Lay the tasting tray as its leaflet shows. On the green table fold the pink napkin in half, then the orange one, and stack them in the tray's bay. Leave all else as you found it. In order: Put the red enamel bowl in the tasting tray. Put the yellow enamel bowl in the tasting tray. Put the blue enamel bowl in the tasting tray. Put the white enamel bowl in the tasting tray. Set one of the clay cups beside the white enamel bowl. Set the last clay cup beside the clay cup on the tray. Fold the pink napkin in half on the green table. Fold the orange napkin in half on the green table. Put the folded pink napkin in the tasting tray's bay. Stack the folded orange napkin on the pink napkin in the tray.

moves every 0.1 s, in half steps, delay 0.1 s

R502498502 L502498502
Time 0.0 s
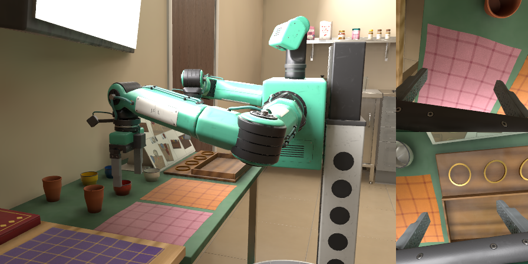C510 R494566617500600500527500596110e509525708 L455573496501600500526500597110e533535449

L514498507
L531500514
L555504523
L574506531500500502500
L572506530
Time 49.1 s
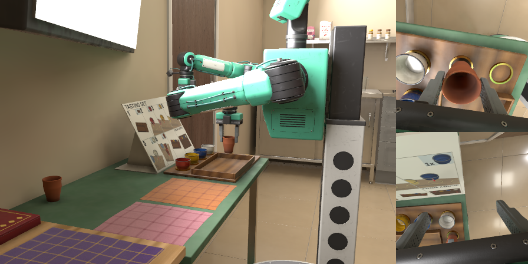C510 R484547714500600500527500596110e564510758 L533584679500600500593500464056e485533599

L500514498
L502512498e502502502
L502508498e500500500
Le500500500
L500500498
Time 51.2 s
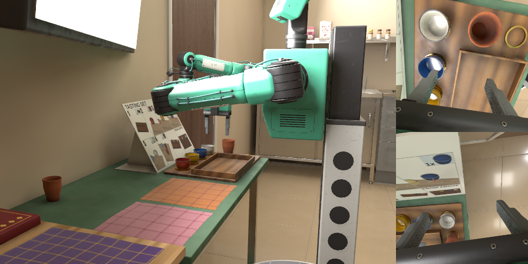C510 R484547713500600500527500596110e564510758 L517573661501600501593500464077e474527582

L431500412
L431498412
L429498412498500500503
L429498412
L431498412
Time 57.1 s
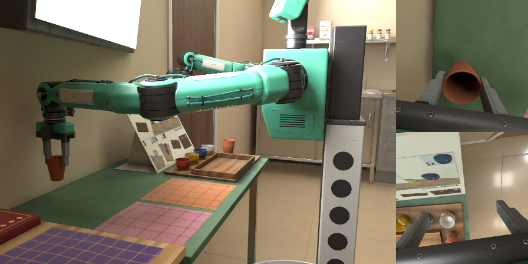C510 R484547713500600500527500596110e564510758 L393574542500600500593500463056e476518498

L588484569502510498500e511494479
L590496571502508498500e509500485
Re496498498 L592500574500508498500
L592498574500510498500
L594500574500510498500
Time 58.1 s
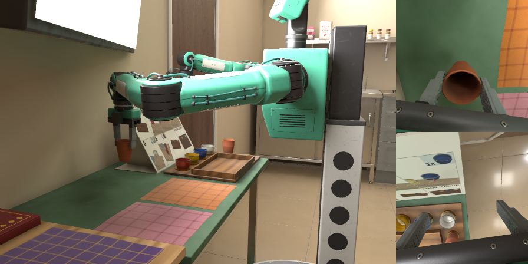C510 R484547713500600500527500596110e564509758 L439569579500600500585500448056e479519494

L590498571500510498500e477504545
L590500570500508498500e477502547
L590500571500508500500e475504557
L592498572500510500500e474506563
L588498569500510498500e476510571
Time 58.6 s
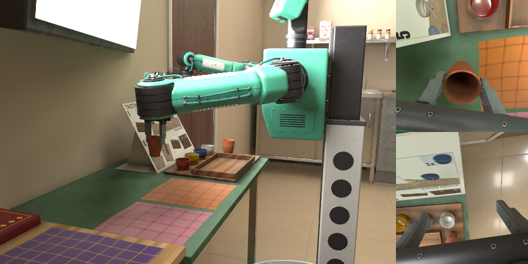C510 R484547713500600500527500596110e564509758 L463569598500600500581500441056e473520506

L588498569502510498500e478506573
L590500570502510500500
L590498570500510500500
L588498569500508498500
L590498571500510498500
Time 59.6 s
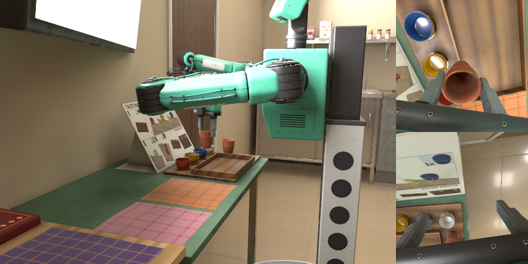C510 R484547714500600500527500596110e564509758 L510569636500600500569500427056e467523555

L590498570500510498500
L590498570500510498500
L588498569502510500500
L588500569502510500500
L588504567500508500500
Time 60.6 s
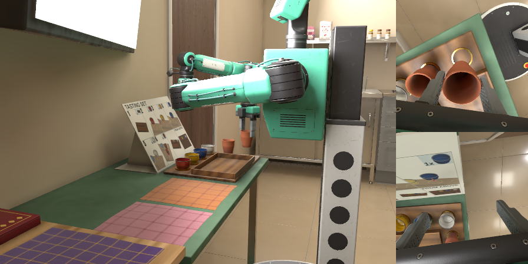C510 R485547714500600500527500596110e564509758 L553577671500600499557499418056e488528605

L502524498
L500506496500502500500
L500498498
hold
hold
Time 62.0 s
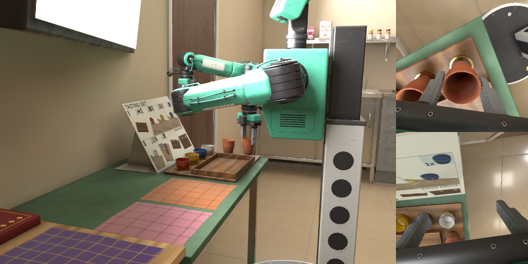C510 R484547714500600500527500596110e564509758 L554584671500600500556499417056e489531605

L502510500
L502514498
L502512498
L500510498
hold
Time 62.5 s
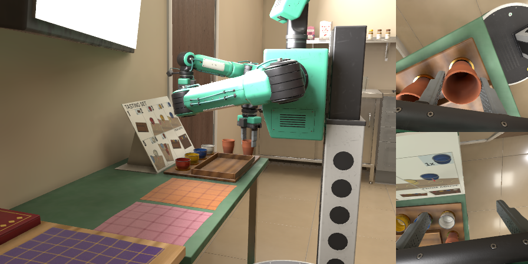C510 R484547714500600500527500596110e564509758 L554587672500600500556499417056e489532605

hold
hold
L502498496502500500522
hold
hold
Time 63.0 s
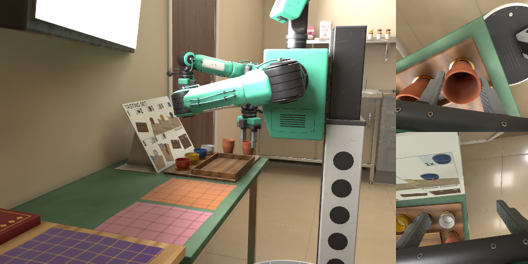C510 R484547714500600500527500596110e564509758 L554587671500600500556500417066e489533605

hold
L500490498
L500472498
L493450490e488470495
L484432473
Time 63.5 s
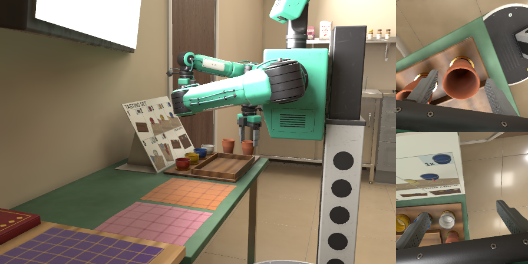C510 R484547714500600500527500596110e564509758 L554584671500600500556500417078e489532605

L467438454
L448458433
L439480420
L437494416
L435498416
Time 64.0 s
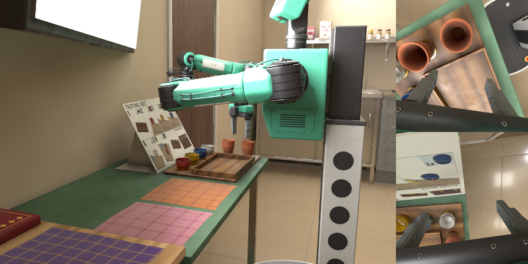C510 R484547713500600500527500596110e564509758 L542573656500600501556500417078e479525592

L435500416
L435500416
L437500416
L437498416
L437498416
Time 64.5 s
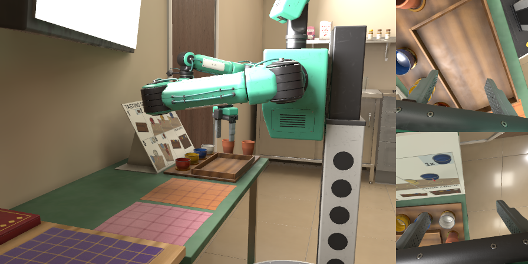C510 R484547713500600500527500596110e564509758 L524573635501600501556500417078e468525564

L435498416
L437500418
L439500420
L442498424
L454502439
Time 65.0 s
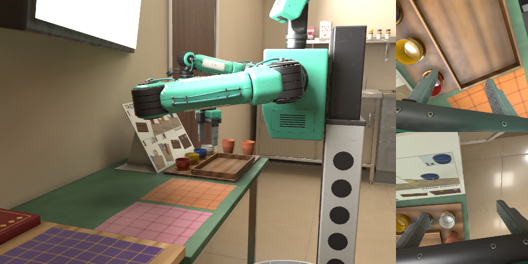C510 R484547713500600500527500596110e564509758 L507573613501600500556500417078e467523532

L470512462
L487516481
L496510492
hold
hold
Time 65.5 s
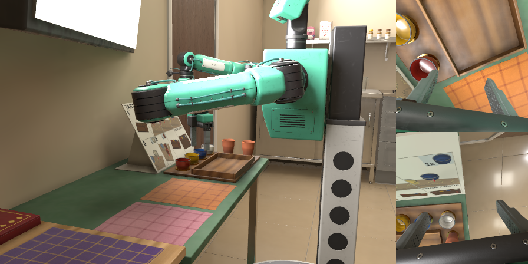C510 R484547714500600500527500596110e564509758 L501575606501600500556500417078e469524518

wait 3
B497506499
B492515497
B487526494
L502496492 B482536492
B478545490
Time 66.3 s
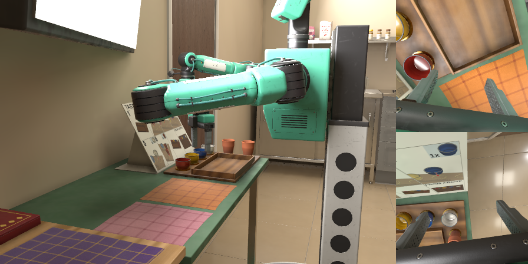C510 R487547709500600499527500596110e567509752 L502575601501600500555499417078e470524513

B475551489
B473556488
B471559487
B471560487
B472558488
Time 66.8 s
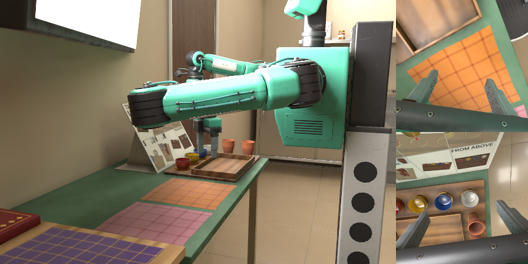C510 R497547683500600500531500595110e578509723 L508575574501600500552500414078e472524488

B473555489
B476548490
B480540491
B485530493
B491519496
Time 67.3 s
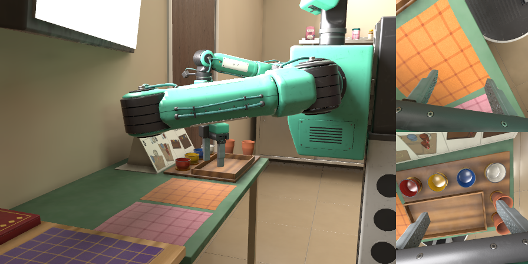C510 R506547656500600500535500594110e589509694 L512575548501600500548500412078e473524464

B496509498
hold
hold
hold
hold
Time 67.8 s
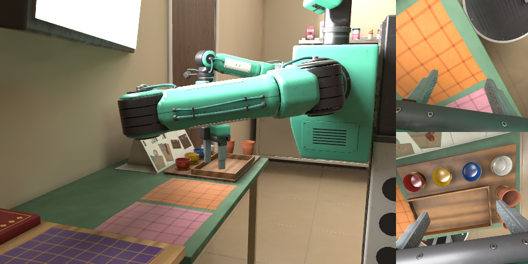C510 R507547652500600500536500593110e590509688 L513575543501600500547500412078e473524459

hold
hold
hold
R493504480500506500500 L490502490500496500500
R484512459500514500500 L477504481500494500500
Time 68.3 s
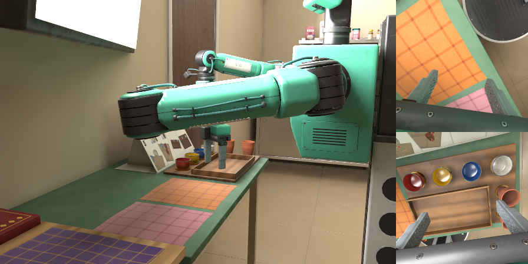C510 R507547652500600500536500593110e591509688 L513575543501600500548500412078e473524459

R473522433500524500500 L465506471500490500500
R467528415500530500500 L457508466500488500500
R462532405500534500500 L448510460500486500500
R460534401500536500500 L444512456500484502500
R458534400500536500500 L440512452500484502500
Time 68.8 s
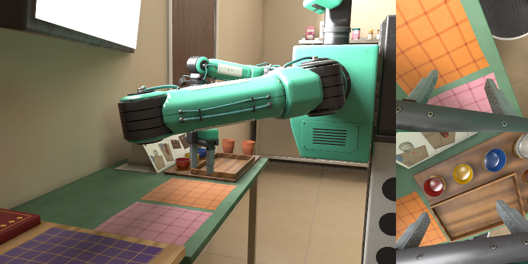C510 R498555632501600500559500581110e577512684 L501578535501600500557499418078e475524448

R460534399500536502500e420512455 L438512452500482500500
R460534402500536502500 L438512452500482500500
R460532402500536502460 L440512452500482502470
R460534404500534500460 L440512454500484502500
R460534403500536500460 L438512454500482500465
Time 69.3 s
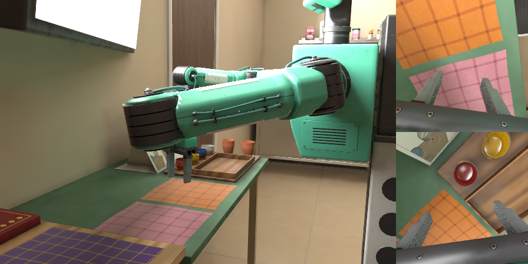C510 R487564606500600500582500557091e556516672 L485581523500600500569500428052e482523431

R460534403500536502460 L438512454500482500500
R460534402500536502460 L438512454500482502500
R462532403498536502479 L440512454500484502500
R462534403498536502500 L438512454500484502500
R460534405500536502500 L438510454500482500500e513490477
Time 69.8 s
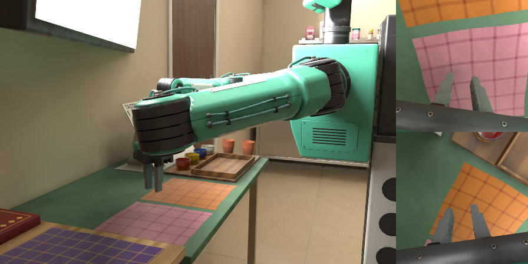C510 R475573580501600500596499527028e537522653 L468585510500600500580500440028e488523420

R460534403500536502500 L438510454500482500500
R460534403500536502500 L438510454500482502500
R462532405498534502500 L440512456500482502500
R460534403498534502500 L442510456500484502500
R460534405500536502500 L446510460500484500500
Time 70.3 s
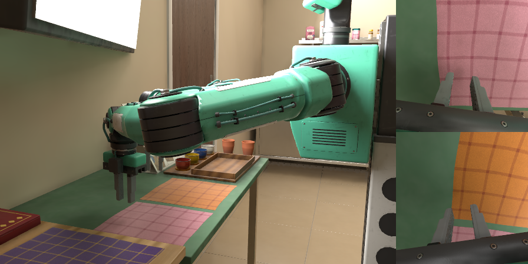C510 R464583554500600500600500494028e524527629 L451589498500600500589500454028e491522415

R462532409500534500500 L451508464500486500500
R465528417500532502500 L455508468498488502500
R473520437500524502500 L467506473498490502500
R484514459500516502500 L477502483500492502500
R493506480498508502500 L490498492
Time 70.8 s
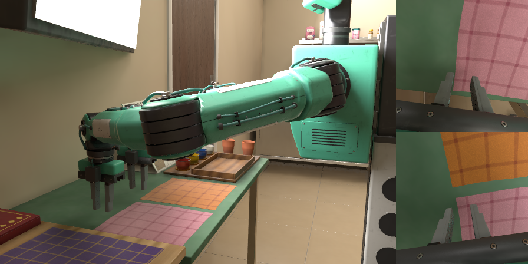C510 R455591533501600501595499467028e518531602 L439592489500600500593500464028e492523414

L498498498
hold
hold
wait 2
L502496504
L504496506
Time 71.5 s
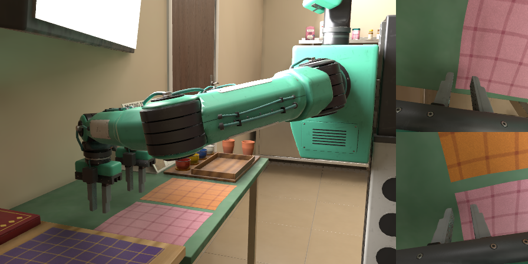C510 R454592531500600500594500465028e518531599 L438592488500600500594500465028e493523413

hold
hold
hold
R500516494500498500500 L500514490500498500500
R498532490 L499530478500496500500
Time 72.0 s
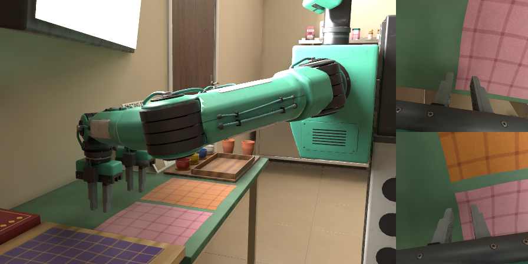C510 R454592531500600500594500465028e518531599 L438592489500600500594501465028e492523414

R498542490500498500500 L499542476
R500542494 L499542484500498500500
R502538498500498500500 L500538494
R502528500 L502530500e494506508
R504514500 L502514502
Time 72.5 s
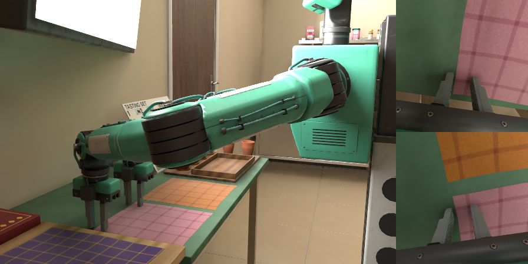C510 R453602529501600500594499467029e519536594 L437603484500600500594500467028e494526413

hold
hold
R504510500500500502493 L502506500500500500493
R506506500500500502486 L504504500500500500486
R504504502 L504504500
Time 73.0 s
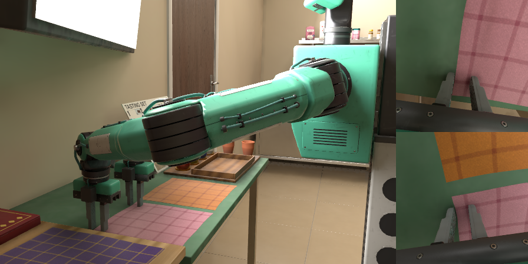C510 R454602529501600500595499467015e519536594 L438603484500600500594500467016e493526413

R502504502500500500494 L502504500500500502493
R504504502 L504504500
R504504502500500502495 L504504500500500500495
L504504500
R504504502 L506504500
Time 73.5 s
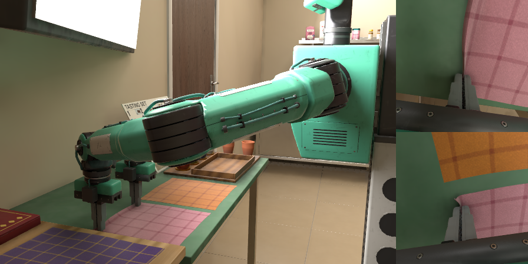C510 R454602529500600500595500468002e519536595 L438603484500600500594500467002e494526413

hold
hold
hold
R504488502 L506488500
R506472502 L508472498
R510460500 L510458498
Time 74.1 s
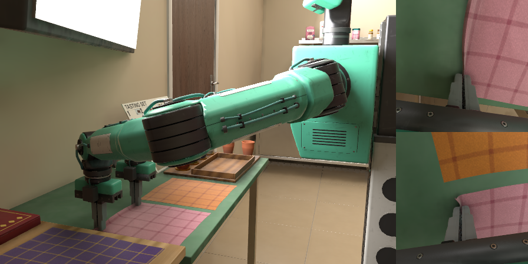C510 R454601529500600500595500467002e519536596 L439602484500600500594500467002e494525412

R516456497 L514454497
R524452493502500502500 L524454495500500504500
R532448491502500504500 L532450491502498506500
R545448486502500510500 L547448484504500508500
R559450482505500514500 L561450480504500512500
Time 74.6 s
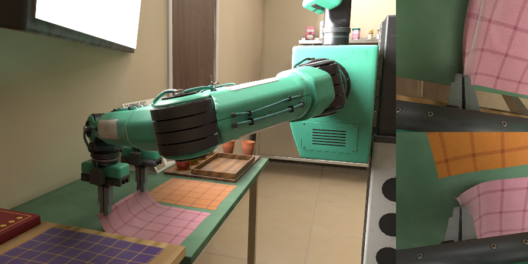C510 R460589527497600501595503467002e518531600 L444590482497600501595503467002e498521407

R577456475507500516500 L577458475505500516500
R589468470507500518500 L587468473507500518500
R595486468507500518500 L595486470507500520500
R595500470507500520500e500504490 L595500470507500520500
R589518472507500522500 L589518472507500522500
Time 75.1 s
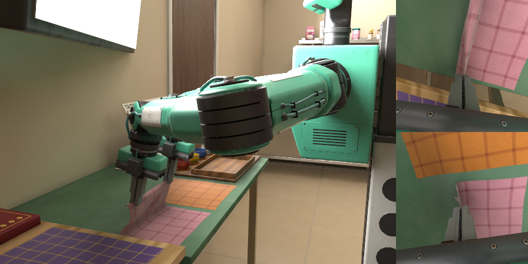C510 R481581519481598507593520468002e517525605 L466582474481598506593520468002e516516391

R579530475507500522500 L579530475509500522500
R563536479507500520500 L565538479509500520500
R551538482507500520500 L549538484507500520500
R538538488507500520500 L536538489507500520500
R528536493507500518500 L528534493507500518500
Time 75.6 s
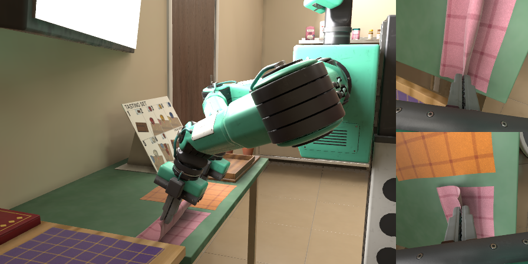C510 R499590513462592513587540470002e517529599 L482591468462592513587540470002e536509381

R520532495505500514500 L522532495505500516500
R514526495504500512500 L516526497502500512500
R508516500502500508500 L508516500502500506500
hold
L502498500
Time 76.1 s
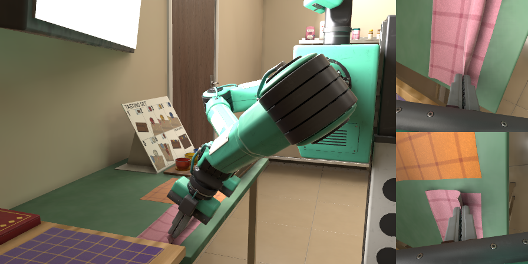C510 R502597512453587516582550472002e518531593 L486598467453587516582550472002e539508380

hold
R502498500
R502498500500500500512 L502498502500500502512
R506498500 L504498500
R510498500500500498500 L510500498498500498500
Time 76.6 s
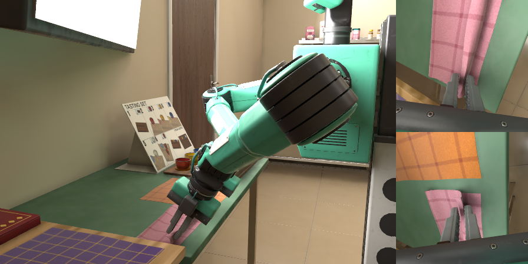C510 R502597512453587516582550472014e518531593 L486598467453586516582550472014e539508380

R520502495495500486500 L520502495495500486500
R528506491491500472500 L528506493491500472500
R534512491487500465500 L534510491489500464500
R536514491487500465500 L536512491487500463500
R538510489489500464500 L538510489487500465500
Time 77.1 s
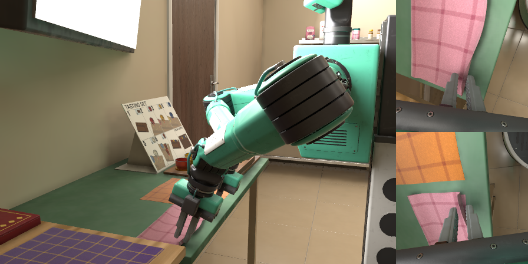C510 R508599510472595510590530469014e519535596 L492600465471595510590530469014e538508380

R538502489489500466500 L538504489489500466500
R530482491491500474500 L530482491491500474500
R516462499493500482500 L516460499493502482500
R501458518 L501452516
R486468543 L487460537
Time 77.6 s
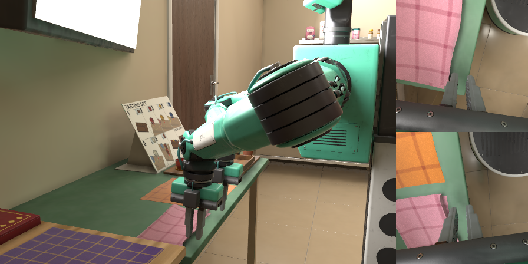C510 R515595508495600502594505468014e520540599 L499596463495600502594506467014e535510381

R471482565500502498500e506494562 L474476563500500498500
R463490582 L463492586e398542552
R460496590 L458498594498500498500
R460498594500500498508 L458496594
R460498594 L462498594
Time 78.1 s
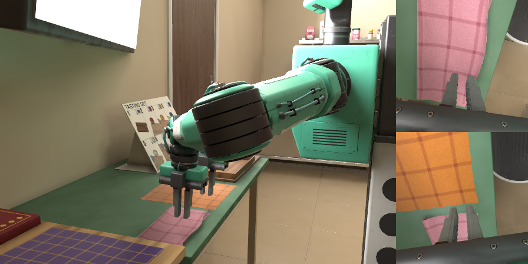C510 R506592528496600501594504467014e522537616 L490592483497600501594504467014e515518392

R460496594500500498508 L462498596500500500514
R458496594 L460498596500502498500
R460498594500502500500 L458498596
R460498594 L460498596
R460498594500500498500 L460496596500500500500
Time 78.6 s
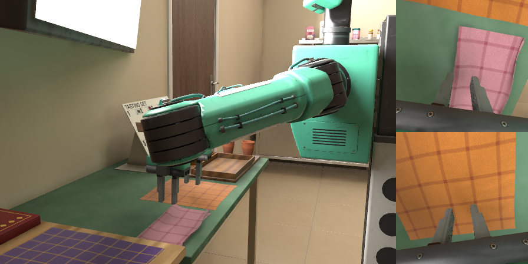C510 R495591552498600501594503466028e529534636 L479592508498600501594502466028e493526414

R458496594500500498500 L458496596
R460496594 L458498596500500500500e452510596
R460498594500502500500 L460498596e456502598
R460498592500502498500 L462498596500502500500e464508598
R463498586 L462496590500502500500e472508591
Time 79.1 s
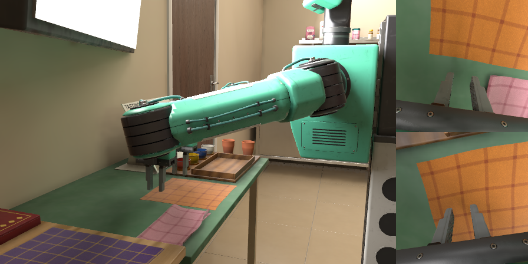C510 R483591577499600500594501465028e538531651 L468592534499600500594501466028e479529439

R467496577 L465496581e477506585
R474498561500500500500 L474498561500500500500e485500565
R482498543 L484498541e492502544
R493496520 L491498520
hold
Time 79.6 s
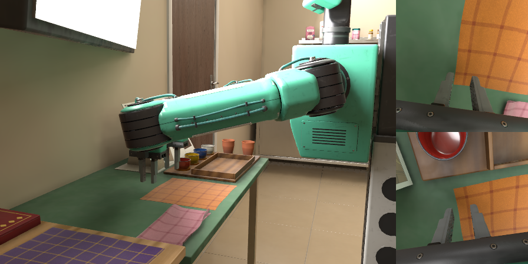C510 R476591594500600500594500465028e543529658 L460592551500600500594500465028e474530458

R502498500
hold
hold
hold
L502498498
R502498498
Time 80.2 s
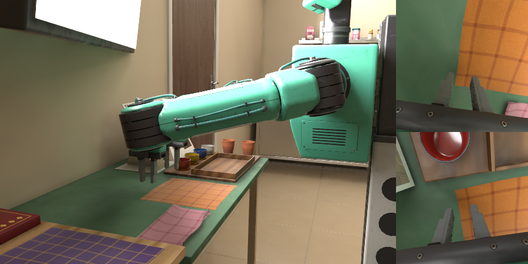C510 R476591594500600500594500465028e543529658 L460592551500600500594500465028e474530459

hold
hold
hold
R502512498 L502514496
R502528496500498500500 L500528492500498500500
R500542494 L500542488
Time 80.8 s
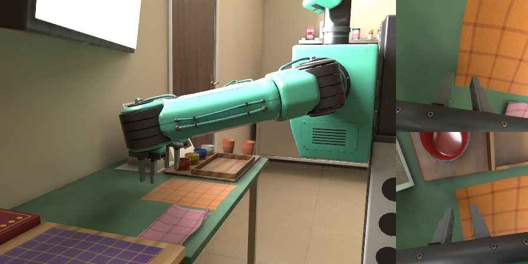C510 R476592594500600500594500465028e543529658 L460593550500600500594500465028e474531458

R500546496500498500500 L498544490500498500500
R502540498 L500538494
R504528500500500500493 L502526498500498500493
R504512500 L504514500
R504504500500500502492 L504504500500500500493
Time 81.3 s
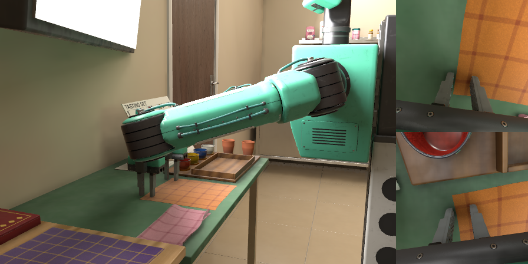C510 R476602593501600500594499467021e543534656 L459603549500600500594500467021e475536458

R504504500 L506504498
R504504500500500500495 L504504498500500500494
hold
R504504500500500500495 L502504498500500502495
L504504498
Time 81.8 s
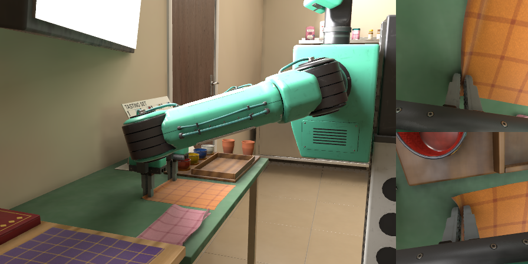C510 R477602593500600500594500467007e543534656 L460603548500600500594499467007e475536457

R504504500 L504504498
hold
hold
R506488500 L506490498
R508472498 L508474498
R508460498 L510460496
